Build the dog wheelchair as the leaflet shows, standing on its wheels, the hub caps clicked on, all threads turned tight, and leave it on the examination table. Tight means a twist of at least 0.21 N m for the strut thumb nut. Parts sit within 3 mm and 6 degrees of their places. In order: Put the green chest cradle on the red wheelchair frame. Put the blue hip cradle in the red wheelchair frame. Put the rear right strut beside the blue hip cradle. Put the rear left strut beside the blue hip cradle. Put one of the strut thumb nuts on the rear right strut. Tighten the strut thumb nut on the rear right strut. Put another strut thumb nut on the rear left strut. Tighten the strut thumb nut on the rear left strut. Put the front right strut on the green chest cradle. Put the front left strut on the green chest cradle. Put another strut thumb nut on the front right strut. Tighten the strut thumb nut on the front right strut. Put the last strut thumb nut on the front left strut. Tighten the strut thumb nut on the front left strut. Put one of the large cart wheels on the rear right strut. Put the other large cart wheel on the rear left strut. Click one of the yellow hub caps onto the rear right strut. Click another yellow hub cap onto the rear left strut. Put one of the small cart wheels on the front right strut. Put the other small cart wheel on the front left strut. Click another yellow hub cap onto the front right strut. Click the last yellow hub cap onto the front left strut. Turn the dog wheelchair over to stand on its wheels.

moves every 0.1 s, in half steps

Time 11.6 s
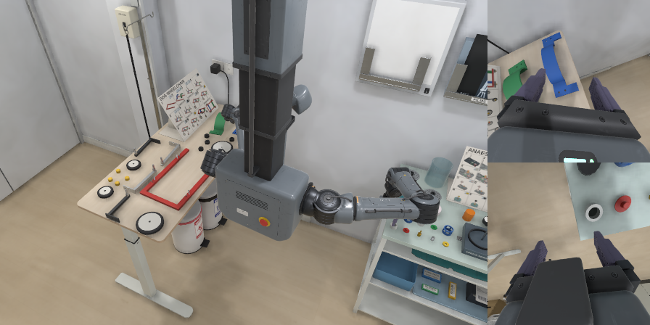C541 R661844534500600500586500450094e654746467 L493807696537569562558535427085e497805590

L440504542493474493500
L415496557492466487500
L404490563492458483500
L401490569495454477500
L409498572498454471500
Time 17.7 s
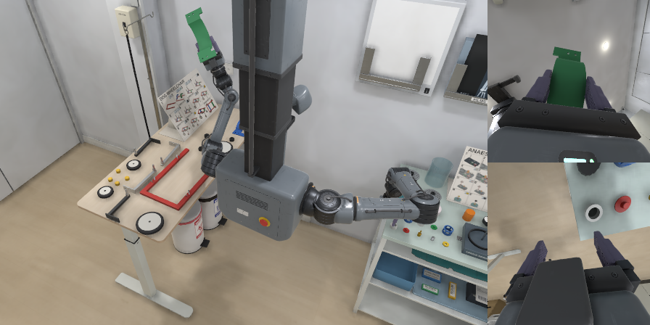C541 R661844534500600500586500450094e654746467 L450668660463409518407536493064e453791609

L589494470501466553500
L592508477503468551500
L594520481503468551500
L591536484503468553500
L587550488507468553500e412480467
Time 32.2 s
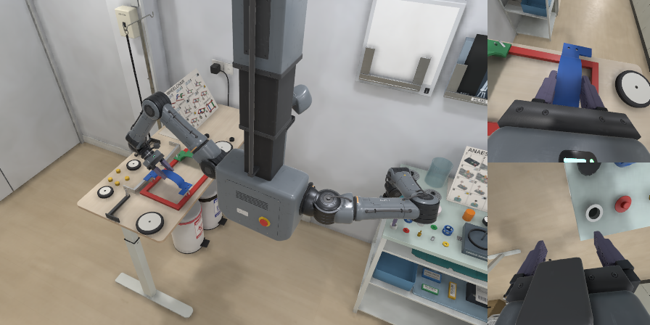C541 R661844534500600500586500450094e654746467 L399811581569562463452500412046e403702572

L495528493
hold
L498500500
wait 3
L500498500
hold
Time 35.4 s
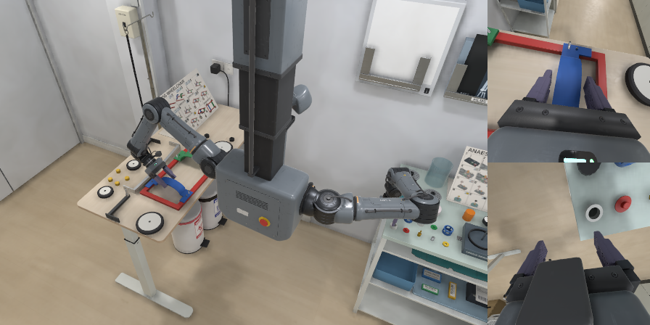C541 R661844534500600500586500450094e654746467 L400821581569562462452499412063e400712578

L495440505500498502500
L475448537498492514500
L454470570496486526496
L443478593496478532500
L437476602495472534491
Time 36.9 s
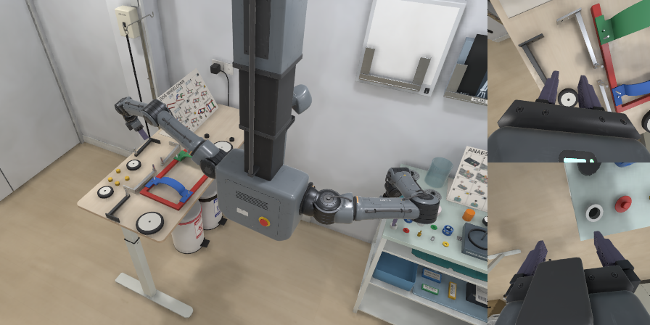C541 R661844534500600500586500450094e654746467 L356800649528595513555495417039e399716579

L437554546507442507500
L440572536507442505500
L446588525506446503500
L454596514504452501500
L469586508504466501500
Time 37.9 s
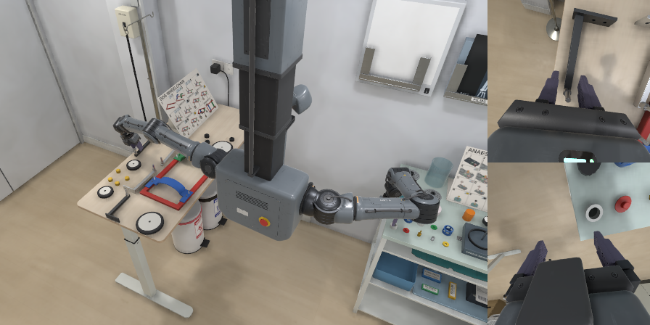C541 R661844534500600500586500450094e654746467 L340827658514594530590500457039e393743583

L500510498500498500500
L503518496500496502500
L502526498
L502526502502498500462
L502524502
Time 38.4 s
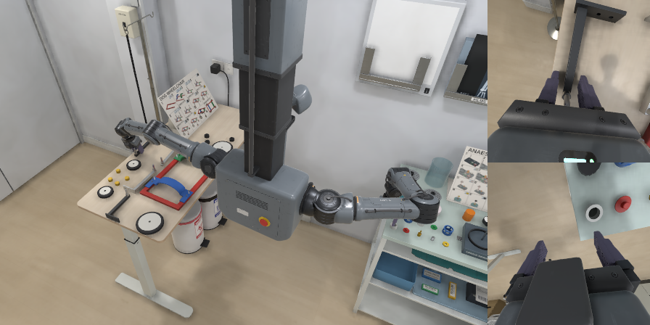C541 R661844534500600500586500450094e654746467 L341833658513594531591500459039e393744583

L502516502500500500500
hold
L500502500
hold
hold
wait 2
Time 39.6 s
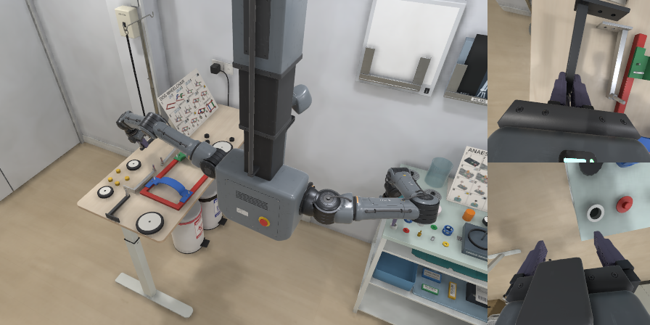C541 R661844535500600501587501451094e654746467 L356819654531592524585485449015e393732579

R469486516515478506500 L624452469491524466500
R450478525523470509500 L624456469492522469500
R433474531529462512490 L624458469492522471500
R418468535534460515500 L624462467492522471500
R410464538538460519482 L626466469494520471500e497478475
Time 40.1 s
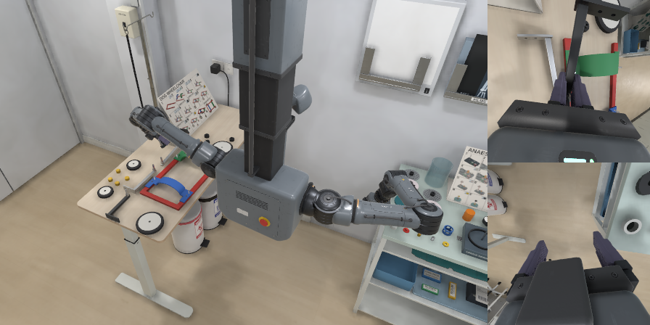C541 R643836543485596525597519485084e653748457 L390808644558581508565460435015e394718572

R401460543539460524500 L626468469494520473500e494484473
R395458544539464524491 L626470469494520473500e497488479
R389454545541468526500 L626470469494520473500e497492481
R383452542542470530492 L624472467494520473500
R385450542542474530500 L624472467493518475500
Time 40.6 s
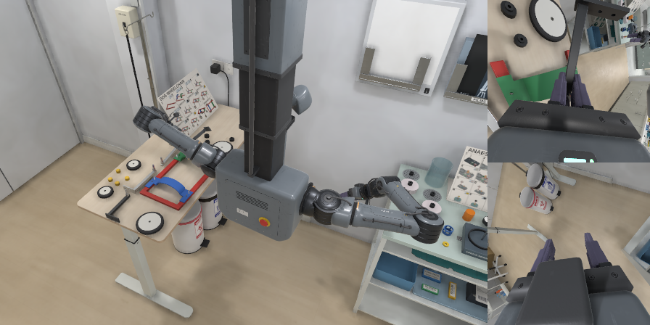C541 R613824555453574549588539527060e651750450 L424801635576565491540442429015e392715566

R387450545540480532493e501508506 L626474469493518475500
R386448547540484534500e505504521 L624476469493518475500
R386446547540488534492 L624476469494520473500
R389444545539494536500 L624476469494520473500
R393444546539498538493 L624476469494518473500
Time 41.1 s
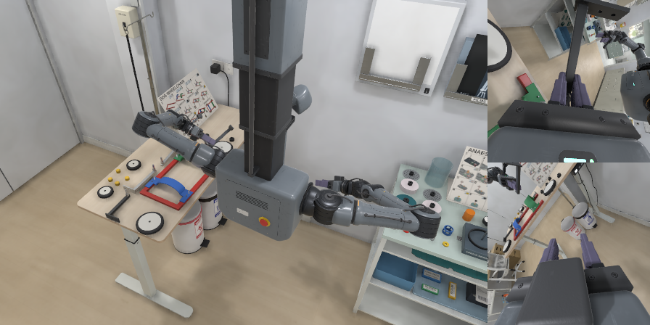C541 R583809569430534563570548553038e653753456 L458794625585544473513431428015e389722566

R395444546537502538500 L622476469496518473500
R396444548535508537500 L622476467496520473500
R398442552533514539500e494564598 L622476469494520473500
R402442553533518541500e480582610 L620476468492520471500
R406442553530522543500e460604616 L620476468492522469500
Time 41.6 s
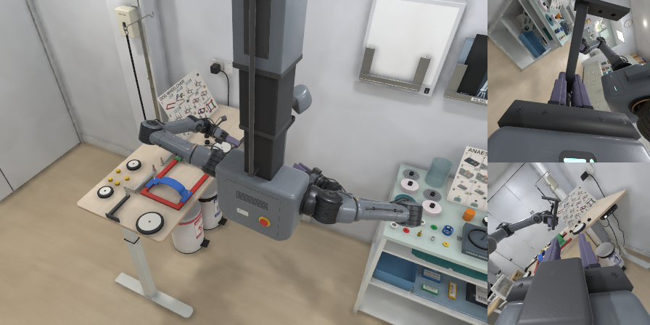C541 R555793583434487573559551563038e652769480 L491788615586519454481427434015e389739576

R409442556526526544497e435620616 L618476468492522469500
R417444559522532545500e407630614 L611474469492522469500
R423446560518536545500e380634604 L603476472492522469500
R434452555513538540500e365622586 L582478479494518471500
R449460549507536535500e363596568 L559484484495514477500
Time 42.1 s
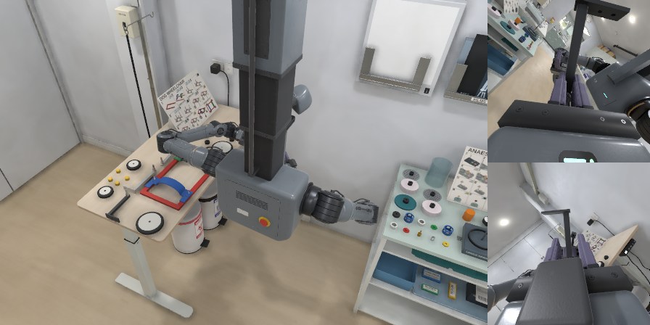C541 R535778599470452583556562556035e626802510 L518782607577492436449433446015e402766592

R465468546503522523500 L532492490498508488500
R478474541501510510500
R492486525
hold
hold
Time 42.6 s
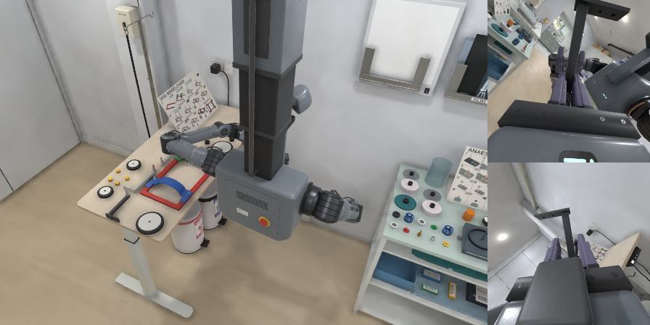C541 R531773606480450584555565552035e612808518 L520781607575489435445434448015e405769594

hold
R497494510
R493488519498502500500
R490484527
R490484527500500500465
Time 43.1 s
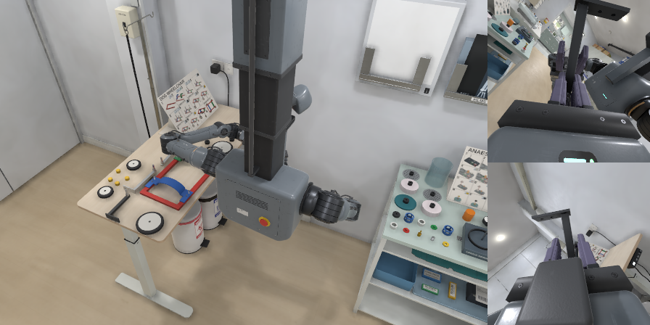C541 R530771610481450585555566551035e610808520 L520781607575489435445434448015e405769594

R495486523
R497490518
R499496510
hold
hold
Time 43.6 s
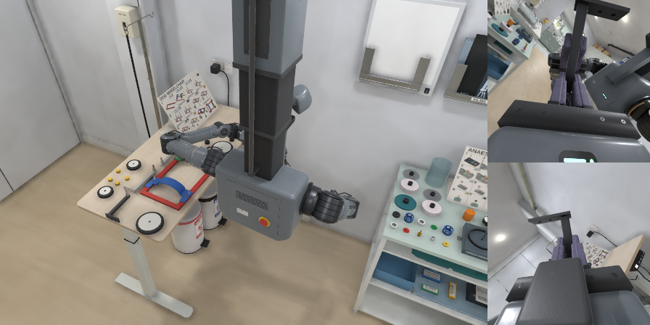C541 R529769613481450585555566551015e609806523 L520781607575489435445434448015e405769594

R500500500
hold
hold
L500500500500500500516
hold
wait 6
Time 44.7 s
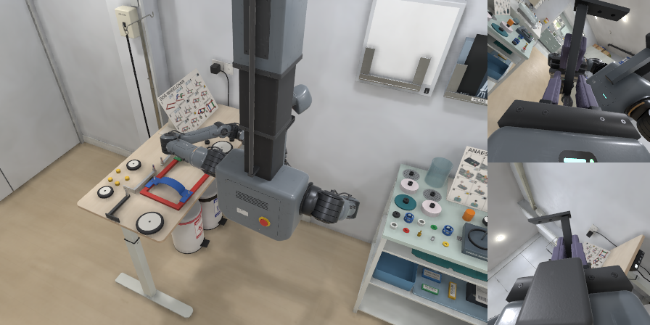C541 R529769613481450585555566551015e609806523 L520781607575489435445434448031e405769594

L479502519
L458502539500500502500
L458488553496494512500
L472472557493490521500
L491464547492490525500
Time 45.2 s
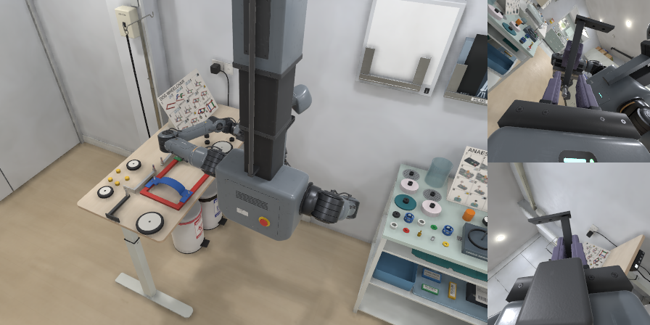C541 R529769613481450585555566551015e609806523 L513779617578494438453429448031e404765594

R504498501500502502500 L505462533493490523500
R523496497496504514500e499504496 L508476517494494513500
R541494494490504527500e498512488 L503492505497498506500
R566490491486508540500e497522477
R587490488485510550500e496526471
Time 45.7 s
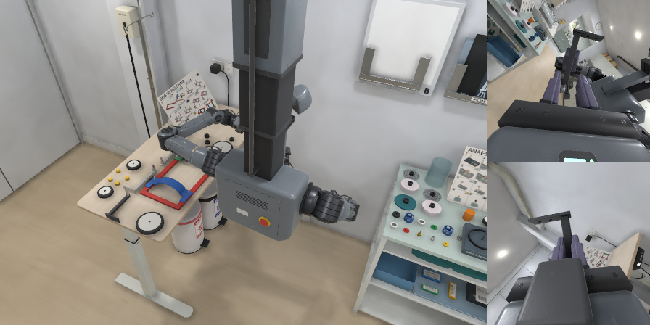C541 R538768612494453588543578545015e608809520 L514773622581501442465422449031e404763595

R599492486486510555500e497530463
R607494483486512557500e489540448
R616498480488512559500e484544441
R620502478490514559500e486542441
R624506479492514557500e485534447
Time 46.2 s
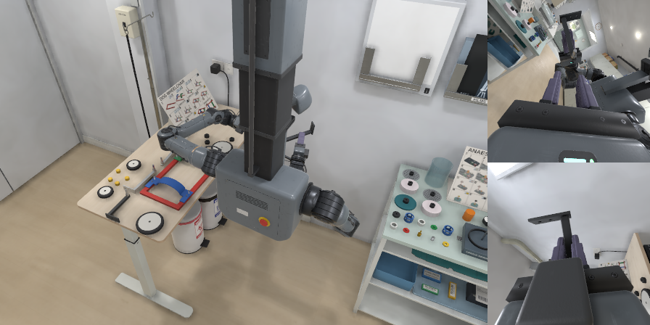C541 R568767607525470592498595532015e606819506 L514774622581501442465422449031e404763595

R624510479494514558500e485528451
R616514478494514554500
R604514480495514548500e492514473
R581512485497512536500e483516477
R558510490498508526500e486512484
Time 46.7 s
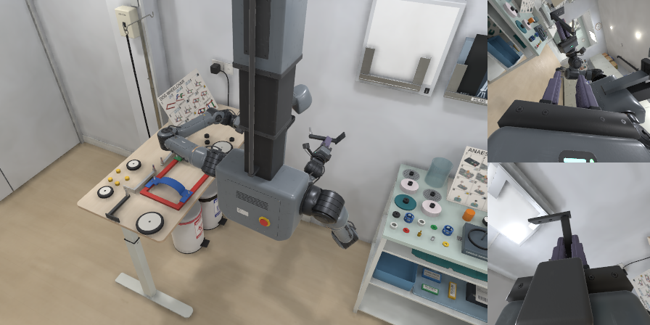C541 R598770601546491588458586531015e603824496 L514773622581501442464422449031e404763595

R529506494500504514500e495506493
hold
hold
R500500500
hold
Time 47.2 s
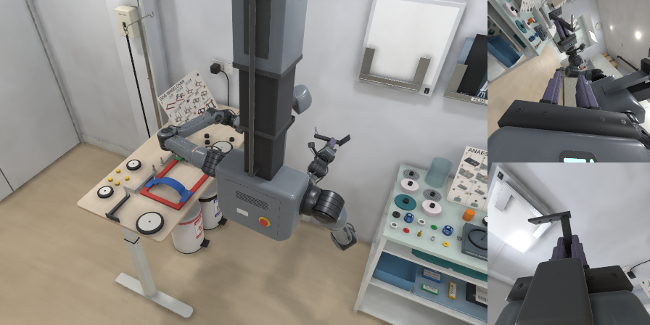C541 R602771600548494588454583531015e603825495 L514773622581501442464422449031e404763595

hold
B500500503
B499501508
B498502515
B498502521
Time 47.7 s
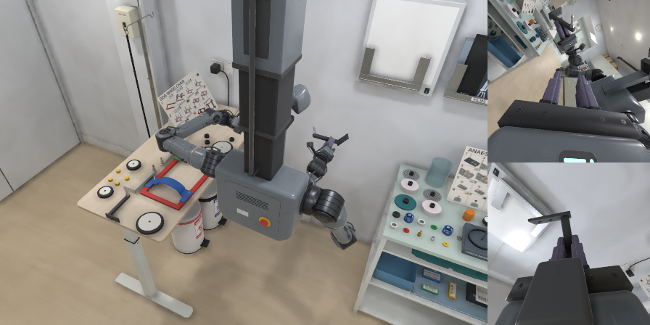C541 R599771602546493589453583530015e602825497 L510773622583501444466422448031e401763592

B497503526
B497504531
B496504537
B496504542
B495503547
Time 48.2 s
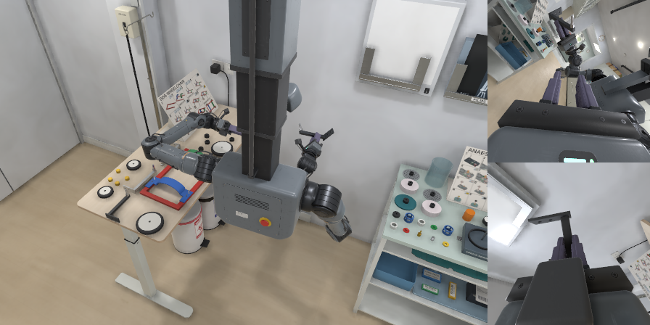C541 R582771612534493594449583524015e599825508 L491773620589501455473422444031e387763576

B494502552
B493501557
B492501561
B492501565
B492502569
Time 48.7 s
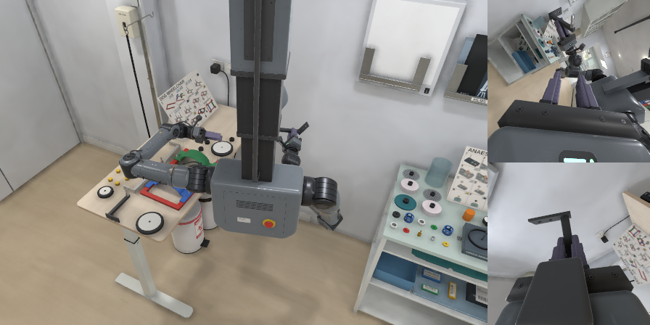C541 R552771622512493599445583512015e591825525 L462773609597501476486422439031e369763543

B491503572
B490504574
B490505577
B490506579
R500498500 B490506581
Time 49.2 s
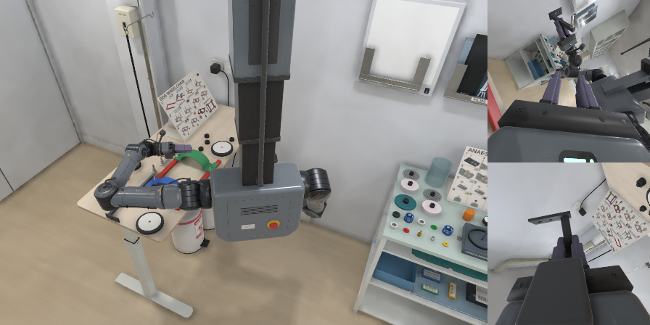C541 R509771624483493598444583496015e575825543 L427773586600501505504422438031e357763496

B490507582
B490508584
B490508584
B491509583
B491509583
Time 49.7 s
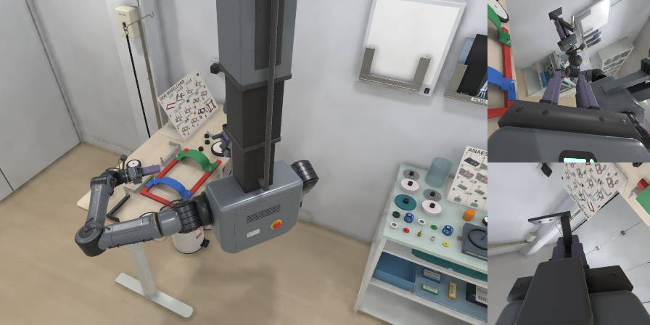C541 R462771612452493588448583478015e550825556 L396773550593501537524422442031e359763443

B491509582
B491508581
B491508580
B492508578
B492508575
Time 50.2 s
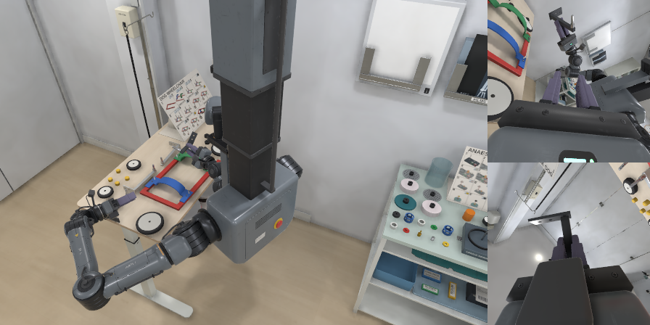C541 R421771587428493569458583463015e523825561 L378773508577501564540422453031e376763394

B492508572
B493508569
B493507565
B493506561
B494506557
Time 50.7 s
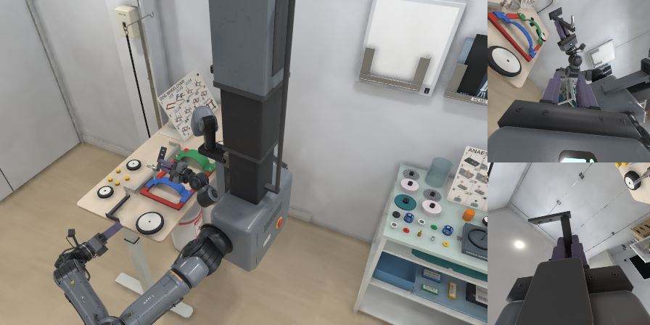C541 R395771558412493548469583454015e499825559 L373773469558501582551422465031e401763359

B495506553
B495506548
B495505543
B496504538
B497503533
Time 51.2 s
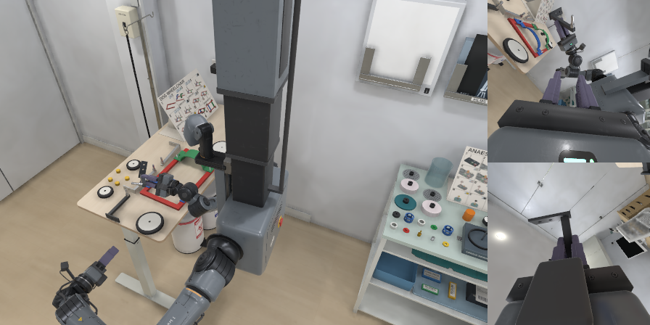C541 R381771533405494531478583449015e484825553 L376773443542501591557422474031e423763340

B498503527
B498503521
B498502515
B499501509
hold
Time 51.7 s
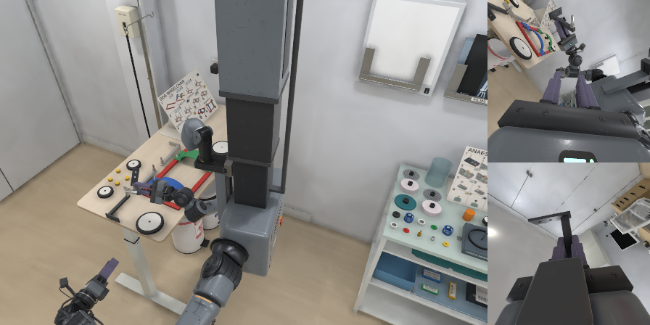C541 R377771523403494524482583447015e478825550 L378773432536501593559422479031e433763333

hold
hold
hold
hold
R497510522484502496500
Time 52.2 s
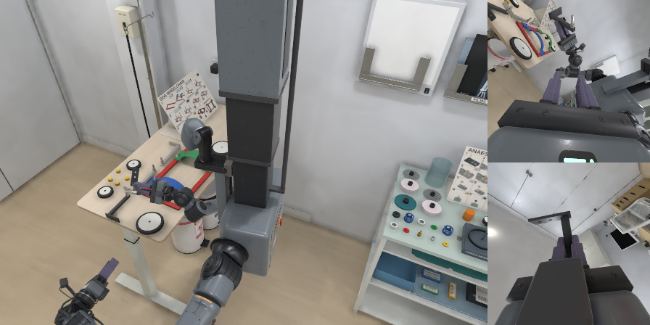C541 R377771523403494524481583447015e478825551 L378773432536501593559422479031e432763333

R491520547467506489500
R487526575456510486500
R483530595448514485500e499492522
R481532608445518486500e505490533
R482532617447520487500e517498521
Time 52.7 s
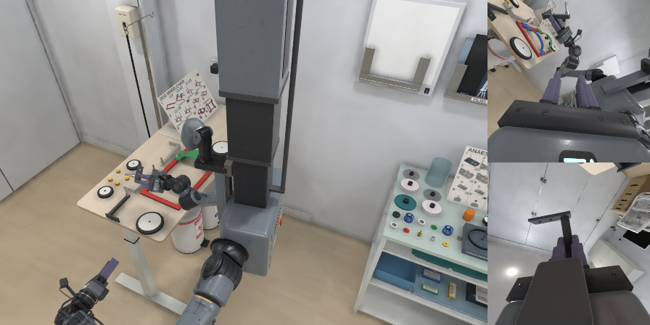C541 R373778545407516532482555419015e479824555 L378773432536501593559422479031e432763333

R482538615449520487500e521516481
R484546613451524489500e507528432
R485560609451528489500e484522409
R486572603451530489500e467506417
R488578587457530492500e459496434
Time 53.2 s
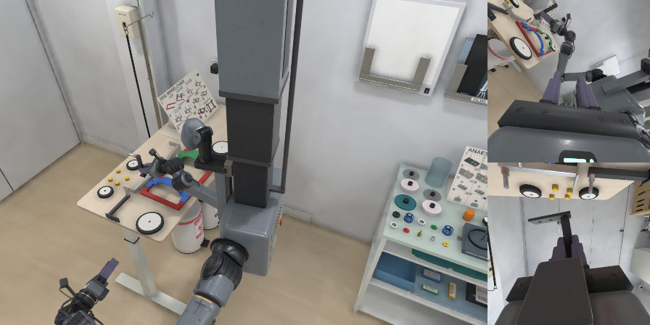C541 R369793576419544538465515408015e477828538 L378773432536501593559422479031e432763333

R493578568465528493500e466492455
R495570538478518495500e487498466
R498554514492508497500
R500530502
hold
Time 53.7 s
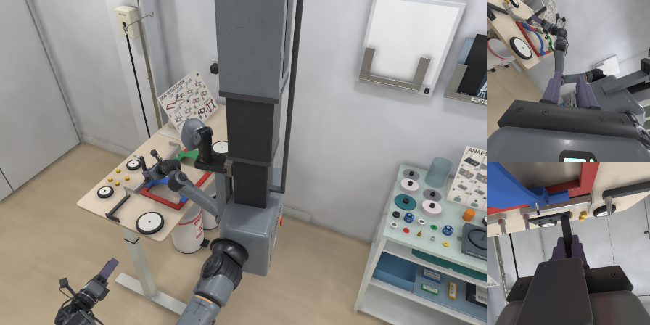C541 R369810585426554540452500412015e473828528 L378773432536501593559422479031e432763333

R498500500
hold
R500500500
R500502502500500502500
R497506504
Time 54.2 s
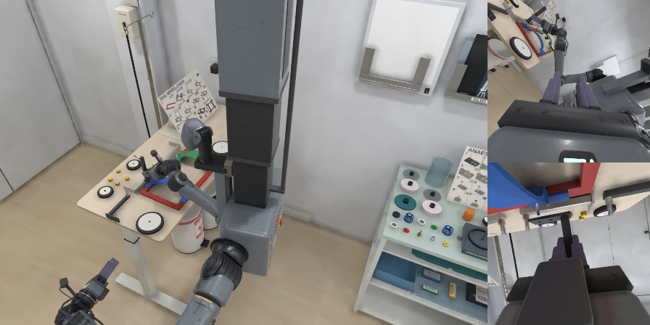C541 R368810586426554540452500412015e473828527 L378773432536501593559422479031e432763333

R498508502
R500510500
R500510500
R500510500
R500510500500500500500
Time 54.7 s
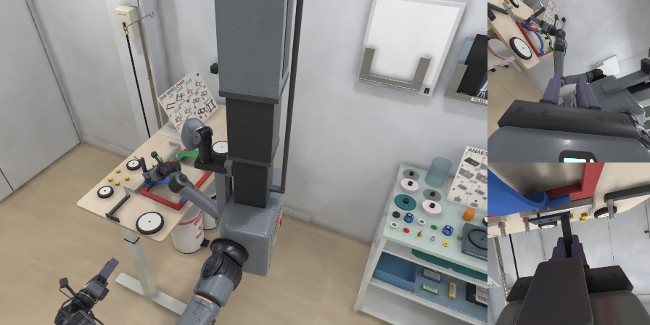C541 R368812586426553541452500412015e474828524 L378773432536501593559422479031e432763333

hold
hold
R500498502
R500490500
R500490500
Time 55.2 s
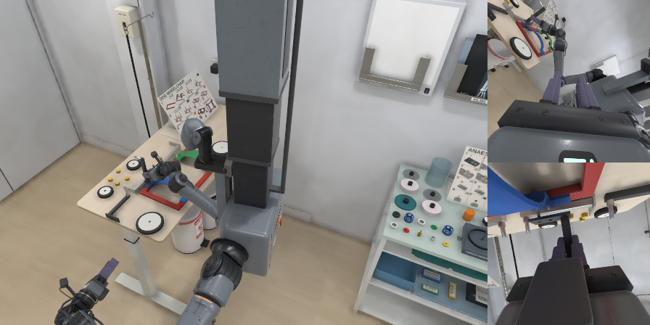C541 R368811586426553541452500412015e473828525 L378774432536501593559422479031e432763333

R500494500
hold
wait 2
R502498500
R502502500
R500506500
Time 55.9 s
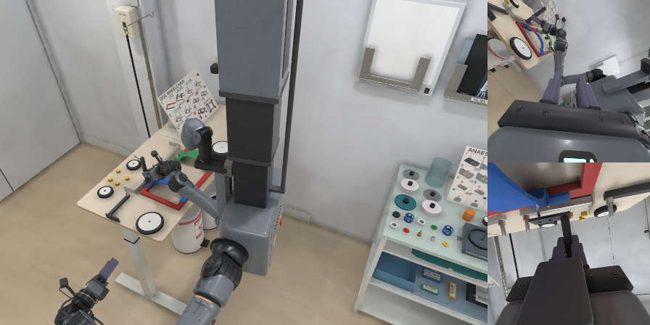C541 R368811586426553541452500412015e473828525 L378773432536501593559422479031e432763333

R500508498
R500510498
R500508500
hold
hold
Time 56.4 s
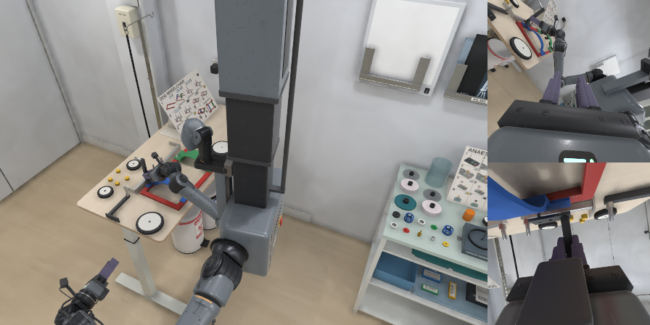C541 R368813586426553541452500412015e474828523 L378773432536501593559422479031e432763333

hold
R500504500
R500510500
R500514500
R500514500
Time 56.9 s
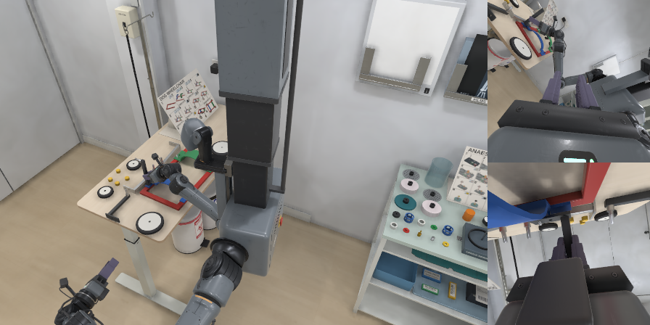C541 R368815586426553541452500412015e474828521 L378773432536501593559422479031e432763333

hold
R500502500
hold
hold
R500504500500502502519
R500508500e506502499
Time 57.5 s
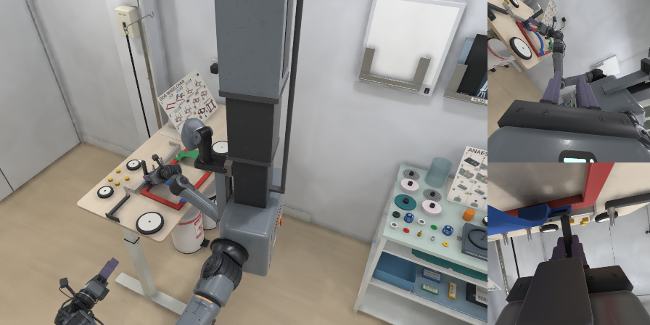C541 R369817586426553541451499413015e475828520 L378773432536501593559422479031e432763333

R500506500500500500500
hold
hold
hold
hold
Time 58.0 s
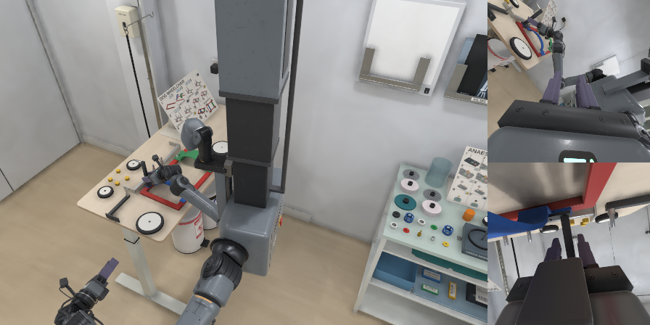C541 R369817586426553541451499413034e475829520 L378773432536501593559422479031e432763333

hold
hold
hold
R522478489
R538454473502498500500
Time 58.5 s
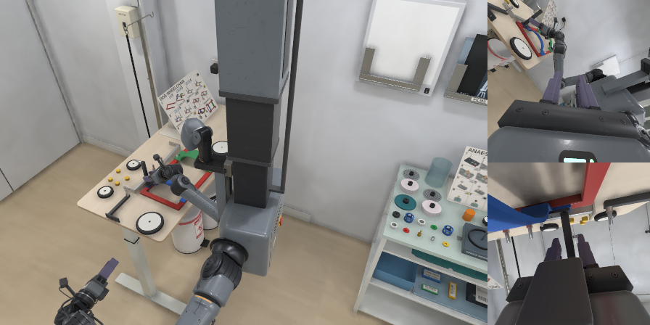C541 R372813584426553541451499413034e477829521 L378773432536501593559422479031e432763333

R517438454512490502500e519506553
R483432435524482501500
R456424423534476503500
R445424416536472505500
R444424409538472505500e460478537
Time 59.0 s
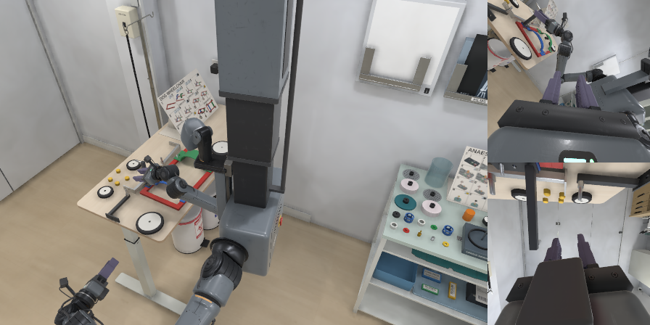C541 R363794564416540538469523408034e475828535 L378773432536501593559422479031e432763333

R449424406540474506500e456474540
R453424406542474506500e454470528
R457424401544474506500e453470516
R462426398545474508500e454470512
R464430394547474509500e454470508
